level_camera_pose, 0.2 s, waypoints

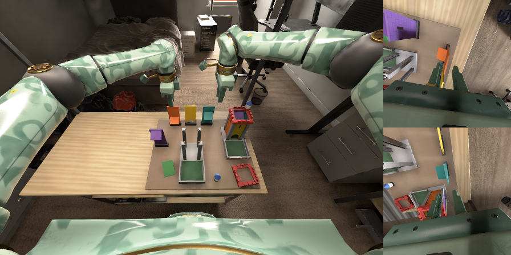R 123 368 446, 0 100 1, -4 -1 100, 26. L -94 400 450, 0 100 2, -1 -2 100, 26. Base. Head 0 53. Camera 586, 0 80 60, 100 0 0
R531592361500600501496499600026 L477600363500600502499498600026 B500500500 E500500

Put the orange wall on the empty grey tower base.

R531593362500600502499498600026 L476600363 E501500
